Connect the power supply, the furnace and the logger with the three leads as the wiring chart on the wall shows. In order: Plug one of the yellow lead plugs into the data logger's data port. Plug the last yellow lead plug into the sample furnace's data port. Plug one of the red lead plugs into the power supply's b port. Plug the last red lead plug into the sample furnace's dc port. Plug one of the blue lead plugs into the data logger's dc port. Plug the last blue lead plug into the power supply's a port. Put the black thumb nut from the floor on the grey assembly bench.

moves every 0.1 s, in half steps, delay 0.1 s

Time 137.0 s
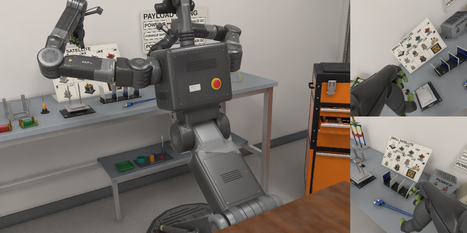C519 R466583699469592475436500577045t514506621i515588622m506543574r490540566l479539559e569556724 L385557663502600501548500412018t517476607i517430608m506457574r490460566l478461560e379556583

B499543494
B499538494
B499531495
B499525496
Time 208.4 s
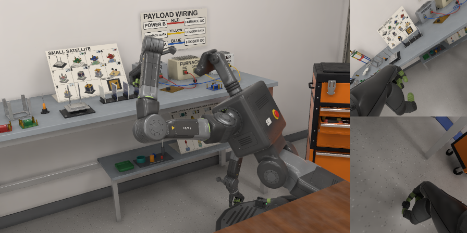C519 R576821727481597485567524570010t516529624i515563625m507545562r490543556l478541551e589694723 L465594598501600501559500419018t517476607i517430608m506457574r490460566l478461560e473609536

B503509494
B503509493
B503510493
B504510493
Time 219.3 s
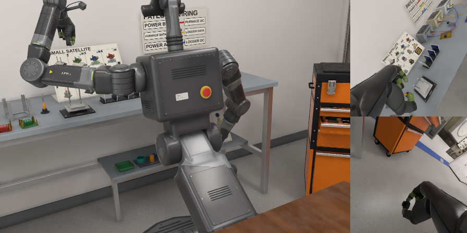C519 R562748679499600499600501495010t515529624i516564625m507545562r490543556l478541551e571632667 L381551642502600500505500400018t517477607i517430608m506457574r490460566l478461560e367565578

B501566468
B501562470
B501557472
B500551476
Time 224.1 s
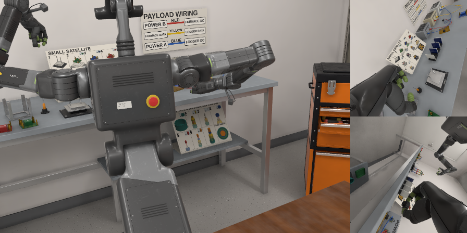C519 R517620699448526581416501446010t516530624i516564625m507545562r490543556l478541551e584562612 L350551642502600500489500401018t517477607i517430608m506457574r490460566l478461560e323565582

R372494535
R397496530
R426498521
R461500510
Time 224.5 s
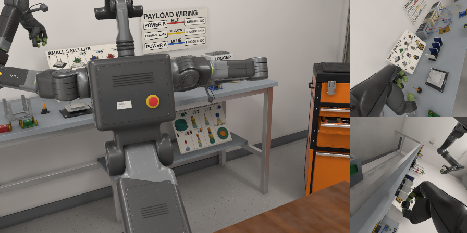C519 R495619706448525582416501446010t516530624i516564625m507545562r490543556l478541551e582579620 L350551643502600500489500401018t517477607i517430608m506457574r490460566l478461560e323565582

hold
hold
hold
hold
hold
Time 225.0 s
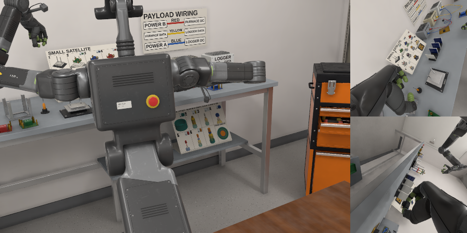C519 R491619706448525582416502446010t516530624i516564625m507545562r490543556l478541551e581583622 L350551643502600500489500401018t517477607i517430608m506457574r490460566l478461560e323565582

hold
R499502498501500502500
R498506501
R498508501501500502500
R498508501
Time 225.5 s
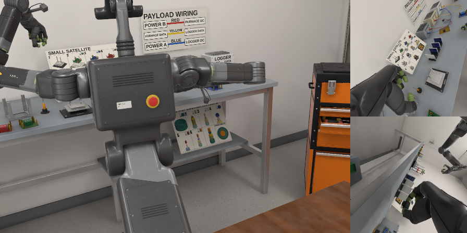C519 R491620707448525582416501446010t516530624i516564625m507545562r490543556l478541551e580584622 L350551643502600500489500401018t517476607i517430608m506457574r490460566l478461560e323565582

R498510501501500502500
R498510501
R498510501503500500500
R498508501503500500500
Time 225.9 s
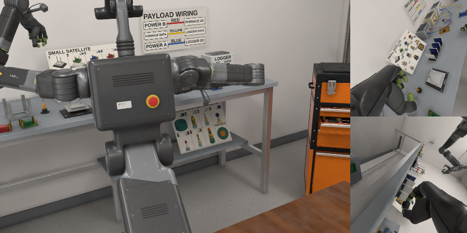C519 R491623707447524582416501446010t516530624i516564625m507545562r490543556l478541551e580586623 L350551643502600500489500401018t517477607i517430608m506457574r490460566l478461560e323565582

R498508501
R497508503501500502500
R497510503
R497510503501500502500
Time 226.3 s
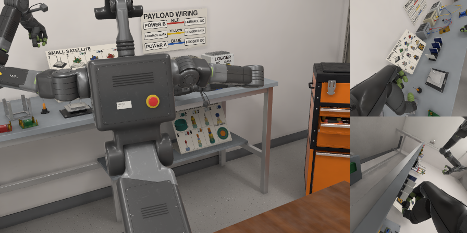C519 R490625708447522582416501446010t516530624i516564625m507545562r490543556l478541551e579588623 L350551643502600500489500401018t517477607i517430608m506457574r490460566l478461560e323565582

R498510501
R498510501
R498510501503500500500
R499510498
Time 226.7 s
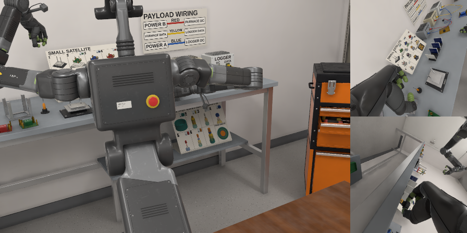C519 R490627709447522582416501446010t516530624i516564625m507545562r490543556l478541551e578590624 L350551643502600500489500401018t517476607i517430608m506457574r490460566l478461560e323565582

R500510497
R500508497
Rt502513496i501489497
R499502498
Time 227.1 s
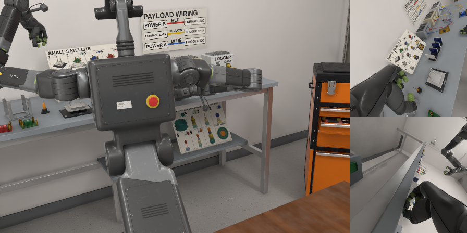C519 R490630709447521582416501446010t516530624i516564625m507545562r490543556l478541551e578592624 L350551643502600500489500401018t517476607i517430608m506457574r490460566l478461560e323565582

R500502497
R500502497
hold
R499500498
hold
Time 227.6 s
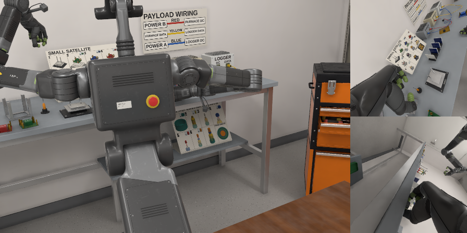C519 R490630709447521582416501446009t517530624i515564626m507545562r490543556l478541551e578592624 L350551643502600500489500401018t517476607i517430608m506457574r490460566l478461560e323565582

R500500497
hold
hold
R500498500
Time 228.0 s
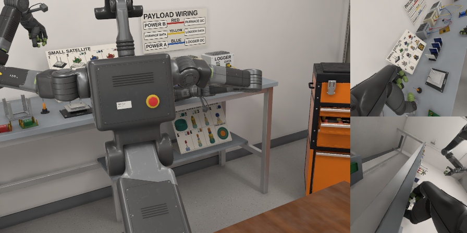C519 R490631709447521582416501446009t517530624i515564626m507545562r490543556l478541551e578593624 L350551643502600500489500401018t517477607i517430608m506457574r490460566l478461560e323565582

hold
Rt500509498i501491498
Rt500502499i500497499
Rt500499500i500501500
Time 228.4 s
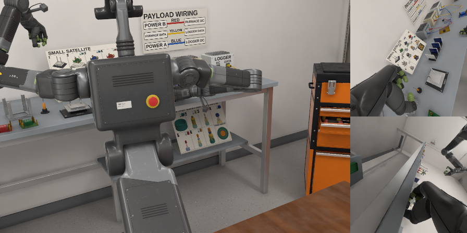C519 R490631709447521582416501446009t516530624i515565626m507545562r490543556l478541551e578593624 L350551643502600500489500401018t517477607i517430608m506457574r490460566l478461560e323565582

Rt500499500i500501500
Rt500498500i500502500
hold
hold
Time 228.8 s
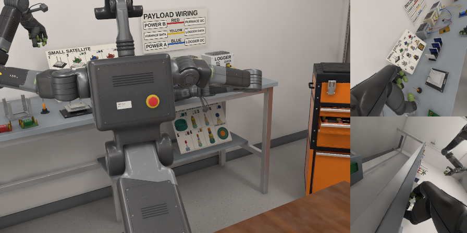C519 R490631709447521582416501446013t516528624i515567626m507545562r490543556l478541551e578593624 L350551643502600500489500401018t517477607i517430608m506457574r490460566l478461560e323565582

Rm500499503r500499502l500499502
Rt499497500i500503500m500499506r500499504l500499503
Rt499494501i500505500r501497505l501497504
Rm500500504r500499506l501499505
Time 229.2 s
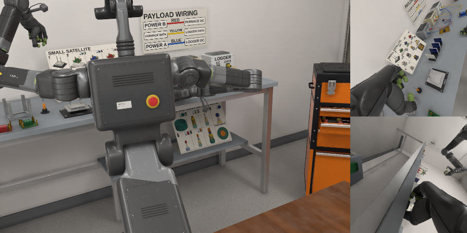C519 R490631709447521582416501446014t516527624i515568626m507544565r490542558l478540553e578593624 L350551643502600500489500401018t517476607i517430608m506457574r490460566l478461560e323565582

Rt500497500
Rm500500506r500501503l500500503
Rr500500502
Rt500498500i500501500m499500503r500500502l500500502
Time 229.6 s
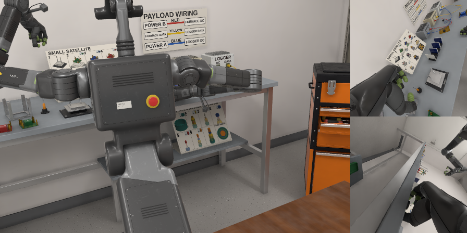C519 R490631709447521582416501446021t515522624i515573626m507544571r490541564l479539558e578593624 L350551643502600500489500401018t517477607i517430608m506457574r490460566l478461560e323565582

Rt500495500i500504500m499500501
Rt500496500
hold
hold
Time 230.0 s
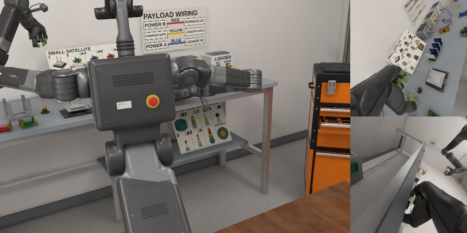C519 R490631709447521582416501446027t515518624i515576626m506544574r490541566l478539560e578593624 L350551643502600500489500401018t517476607i517430608m506457574r490460566l478461560e323565582

hold
Rt500498500i500501500
R503494495
R505490490
R510480478
R517470467
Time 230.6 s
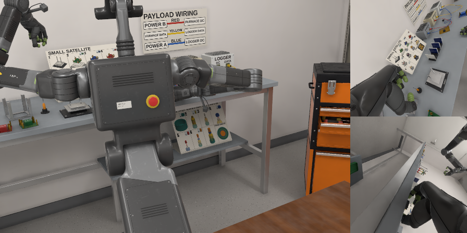C519 R490630708447521582416501446029t515516624i515577626m506544574r490541566l478539560e578592624 L350551643502600500489500401018t517476607i517430608m506457574r490460566l478461560e323565582

R528454458
R532442452
R532434452
R528436455
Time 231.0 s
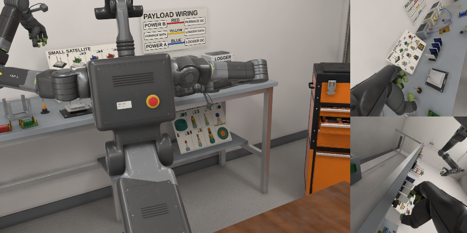C519 R495622701447521582416501446030t515516624i515577626m506544574r490541566l478539560e583579618 L350551643502600500489500401018t517477607i517430608m506457574r490460566l478461560e323565582

R521450463
R515466474
R507482486
hold
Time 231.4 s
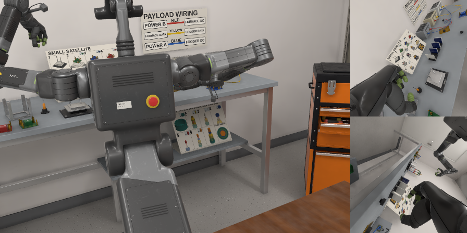C519 R500612693447521582416501446030t515516624i515577626m506544574r490541566l478539560e584560614 L350551642502600500489500401018t517477607i517430608m506457574r490460566l478461560e323565582

R502498499
hold
hold
hold
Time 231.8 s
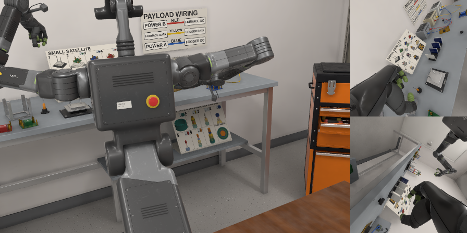C519 R500612693447521582416501446030t515516624i515577626m506544574r490541566l478539560e584559613 L350551643502600500489500401018t517476607i517430608m506457574r490460566l478461560e323565582

hold
hold
hold
hold
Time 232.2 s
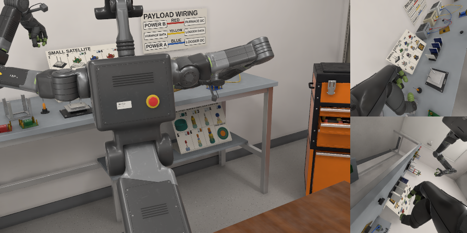C519 R500612693447521582416501446030t515516624i515577626m506544574r490541566l478539560e584559613 L350551643502600500489500401018t517476607i517430608m506457574r490460566l478461560e323565582

R499498498
hold
hold
hold
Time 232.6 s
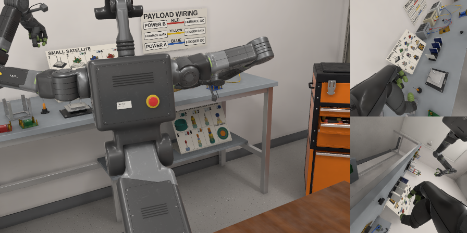C519 R500612693447521582416501446030t515516624i515577626m506544574r490541566l478539560e584559613 L350551643502600500489500401018t517476607i517430608m506457574r490460566l478461560e323565582

done
